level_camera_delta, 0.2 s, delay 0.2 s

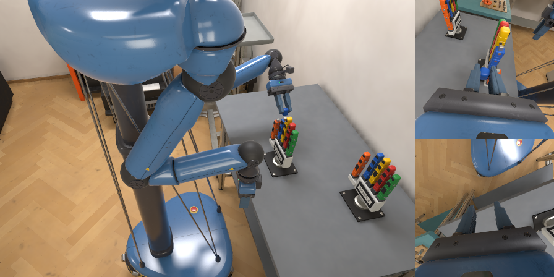R 125 844 542, 0 100 0, 4 0 100, 42. L 316 768 908, 19 55 -81, -97 0 -22, 22. Base. Camera 1770, 1 72 70, 100 -1 0

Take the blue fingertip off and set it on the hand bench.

R500500500 L534608531503501500478 B500500500
